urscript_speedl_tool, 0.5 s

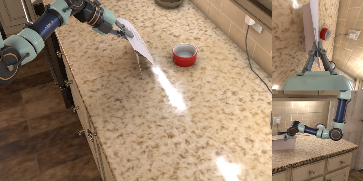R -51 647 913, 71 67 20, 65 -74 18, 2. Base. Camera 771, -3 71 70, 100 4 0

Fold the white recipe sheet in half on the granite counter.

speedl(in_tool([-0.003, -0.130, 0.041, -0.42, 0.14, -0.10]), a=5)
rq_move(255)
set_base([0.000, 0.000, 0.000])
